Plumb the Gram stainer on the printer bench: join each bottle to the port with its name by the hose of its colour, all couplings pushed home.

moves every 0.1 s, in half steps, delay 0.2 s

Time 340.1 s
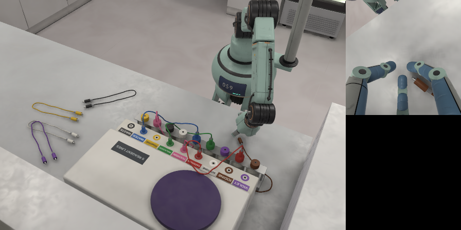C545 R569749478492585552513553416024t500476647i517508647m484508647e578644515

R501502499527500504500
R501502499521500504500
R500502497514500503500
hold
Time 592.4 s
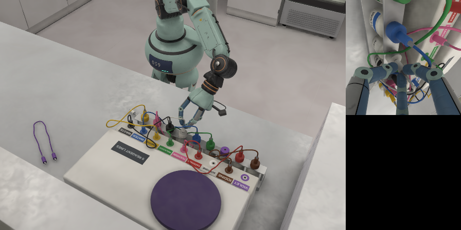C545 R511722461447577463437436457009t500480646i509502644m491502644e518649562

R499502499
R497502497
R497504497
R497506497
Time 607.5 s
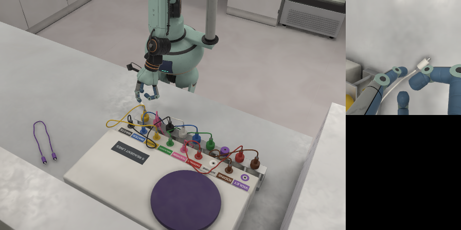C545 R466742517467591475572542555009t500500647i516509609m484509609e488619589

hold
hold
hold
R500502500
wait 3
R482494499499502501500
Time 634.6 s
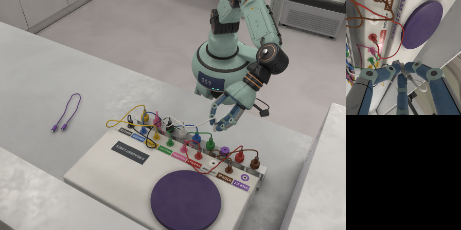C545 R534687424439569461452429449011t500486647i513504647m488504647e564631535

R506554494504502499500
R501536499
R499518501
hold
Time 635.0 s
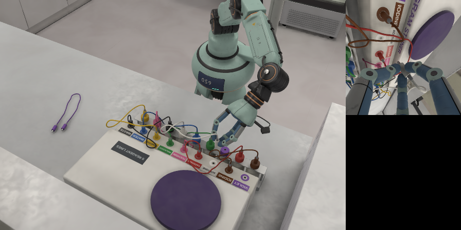C545 R536701421439571464448430450011t500486647i513504647m488504647e565638529

hold
hold
hold
hold
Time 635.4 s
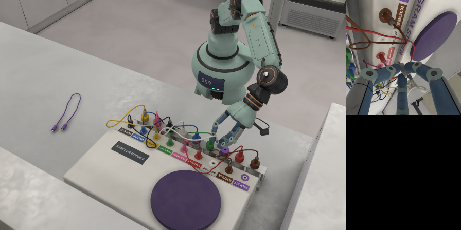C545 R536702422439571464448430450011t500486647i513504647m488504647e565639529

R497502503500500503500
R494508506496498504500
R492514506493498507500
R489518509493500507500
R490524507494500506500
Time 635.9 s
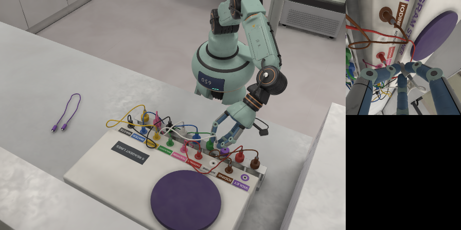C545 R535703422438569463450429451011t500486647i513504647m488504647e565638529

R492524506496500504500
R494524503497500503500
R497526503
R499526501
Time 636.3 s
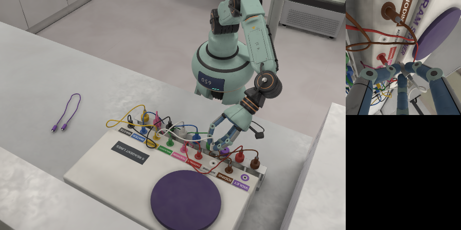C545 R533707424435565460453425454011t500486647i513504647m488504647e565637530

R499528501
R499526501
R499524501
R503522500
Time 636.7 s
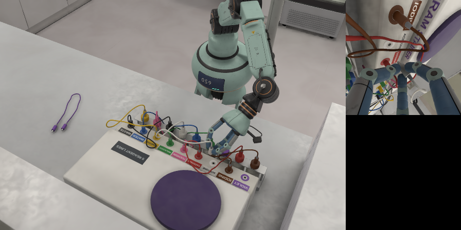C545 R533713424435564459454424454011t500486647i513504647m488504647e565639529

R507520496
R513514493
R517506491
R515500493
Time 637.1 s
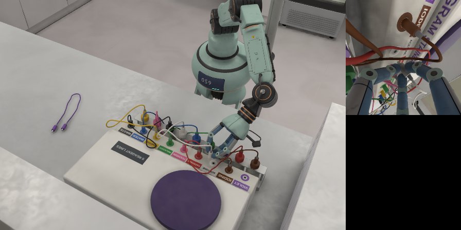C545 R533718424435564459454424454011t500486647i513504647m488504647e565641527

R510500496
R504502496
hold
R500500500
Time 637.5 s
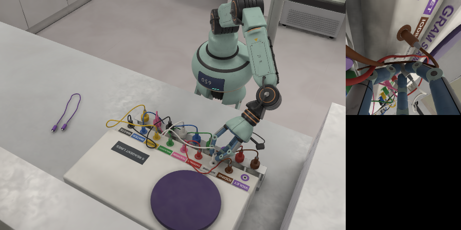C545 R536719422435564459454424454011t500486647i513504647m488504647e567642526

hold
hold
hold
R499500499501498496500
R494502497507498490500
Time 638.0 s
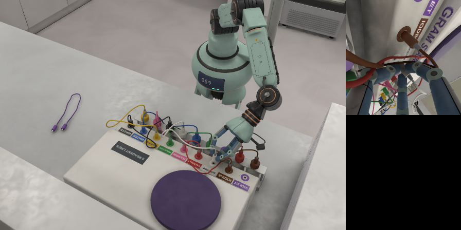C545 R536719422435564459454424454011t500486647i513504647m488504647e567643526

R494504497508500489500
R497508497
R499508499501500499500
hold
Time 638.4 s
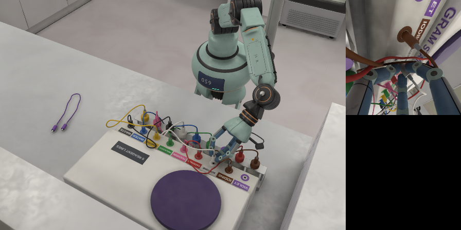C545 R536720422439570462449429451011t500486647i513504647m488504647e565643526

R500504500
R500504500
R500504500
hold
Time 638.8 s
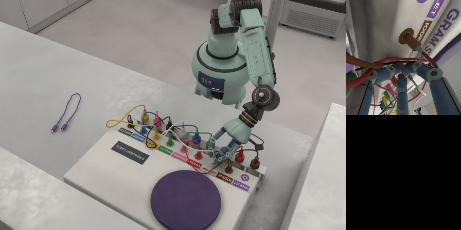C545 R536721421439570462449429451011t500486647i513504647m488504647e565644525

R500504500
R500504500
R500506500
hold
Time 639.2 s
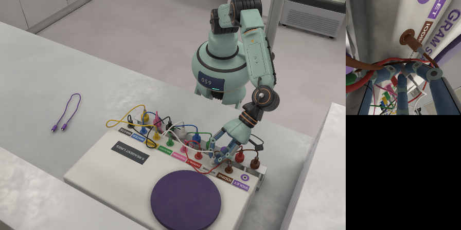C545 R536722422439570462449429451011t500486647i513504647m488505647e565644525

R500506500
R500506500
R500508500
hold
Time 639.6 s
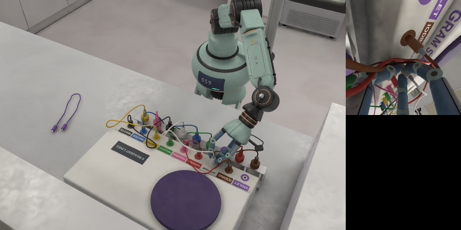C545 R536722422439570462449429451011t500486647i512505647m488505647e565644525

R500508500
hold
R500500500
hold
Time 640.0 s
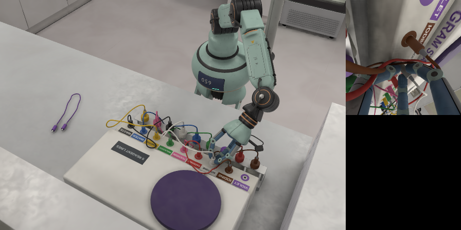C545 R536723422439570462449429451011t500486647i512506647m488506647e565644525

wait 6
R500502500
hold
R500504500
hold
R501504501
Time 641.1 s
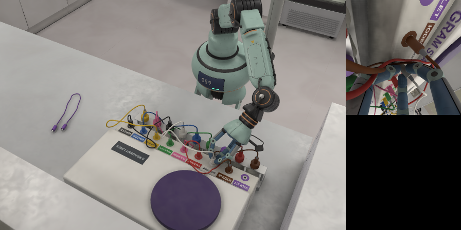C545 R536722422439570462449429451011t500486647i512506647m488505647e565644525

R501506501
hold
R499506499
hold
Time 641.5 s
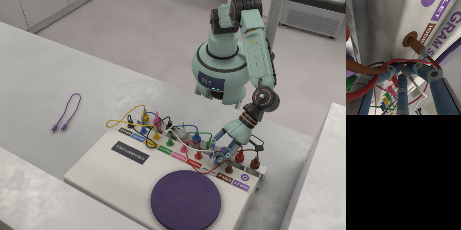C545 R536723422439570462449429451011t500486647i512507647m488505647e565644525

R499506501
R500508500
hold
hold
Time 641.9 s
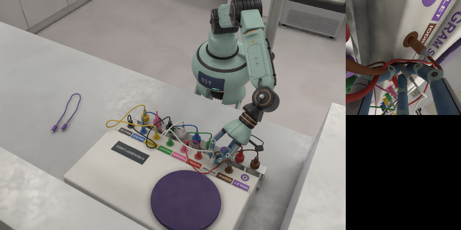C545 R536723422439570462449429451011t500486647i512507647m488505647e565644525

R500500500
hold
hold
hold
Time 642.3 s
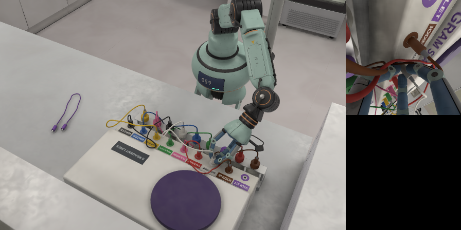C545 R536723422439570462449429451011t500486647i511507647m488505647e565644525

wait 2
Ri506503500m494503499
hold
Ri506503499
Ri504502500m495504501
Ri501500500m499502501
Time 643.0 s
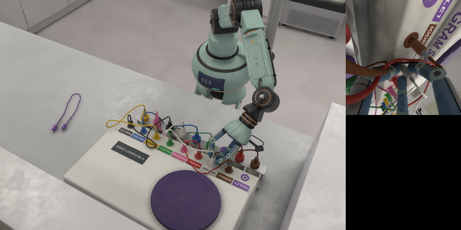C545 R536723422439570462449429451017t500486647i515509647m484507646e565644525

Rm501501501
Ri499499500
Rm502500500
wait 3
R496494499501500493500t500494500i501501500m500501500
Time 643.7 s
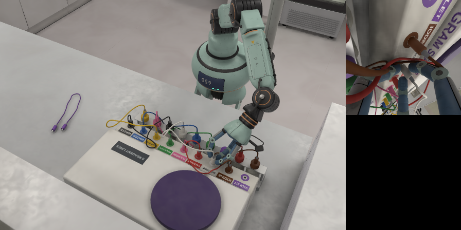C545 R536723422439570462449429451019t500486647i516509647m483509647e565644525

R494486497500502486500
R491482497495502482500i502501500
R493482499495500482500i501500500
R496488499498500487500
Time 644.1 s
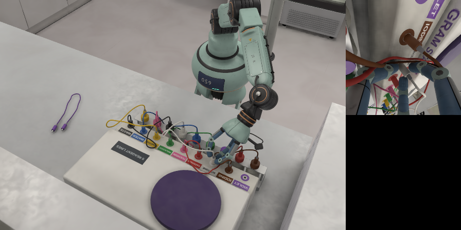C545 R536721422444574462444433452023t500481647i517510647m483510647e564643525

hold
hold
hold
Ri494497501m506496501
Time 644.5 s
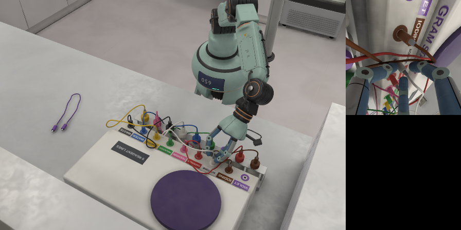C545 R535719421450577461439436453024t500480647i518510647m483510647e562641527

Ri490495497m510494497
Ri490494496m510494496
Ri489493494m512493494
Ri490494495m511494494
Ri489495494m512494492
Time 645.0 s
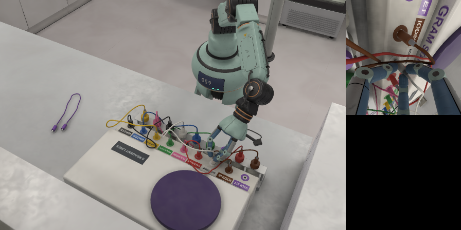C545 R535719421450577461439436453013t500480647i510506645m490506645e562641527

R500502500m512496493
Ri489498495
Rm511498494
hold
